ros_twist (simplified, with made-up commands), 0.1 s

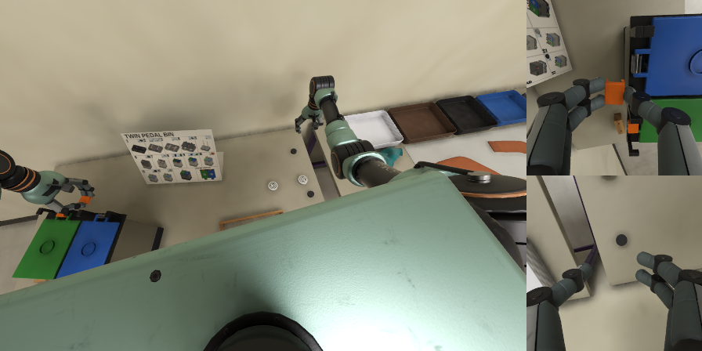R 589 -373 244, 1 0 -100, 26 97 0, 51, tips 0 -35 145, 12 34 146, -12 33 146. L 434 500 370, 0 0 -100, -92 39 0, 17, tips 0 17 146, 12 -17 146, -12 -16 146. Base. Camera 111 -19 922, 40 -11 -91, -27 -96 0

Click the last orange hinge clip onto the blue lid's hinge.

right_twist: {linear: {x: 0.000, y: 0.000, z: 0.000}, angular: {x: 0.00, y: 0.00, z: 0.00}}
right_gripper: {position: 0.052}
right_thumb: {thumb_x: 0.000, thumb_y: 0.000, thumb_z: 0.000}
right_index: {index_x: 0.000, index_y: 0.000, index_z: 0.000}
right_middle: {middle_x: 0.000, middle_y: 0.000, middle_z: 0.000}
left_twist: {linear: {x: 0.000, y: 0.000, z: 0.000}, angular: {x: 0.00, y: 0.00, z: 0.00}}
left_gripper: {position: 0.002}
left_thumb: {thumb_x: 0.000, thumb_y: 0.000, thumb_z: 0.000}
left_index: {index_x: 0.000, index_y: 0.000, index_z: 0.000}
left_middle: {middle_x: 0.000, middle_y: 0.000, middle_z: 0.000}
cmd_vel: {linear: {x: 0.006, y: -0.135}, angular: {z: 0.29}}
